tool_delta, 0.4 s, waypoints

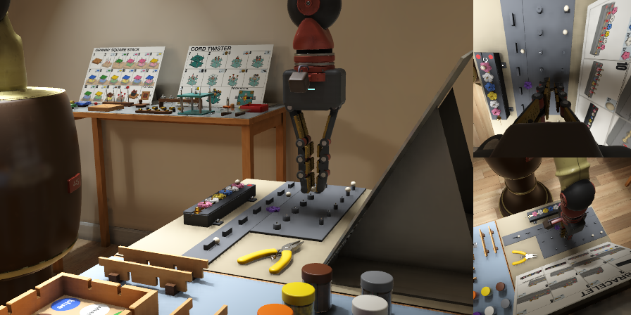R 122 226 883, 1 100 0, 93 -1 -36, 8. Camera 287, 0 21 98, 100 2 0

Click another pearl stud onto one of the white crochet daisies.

R520410493500500496492
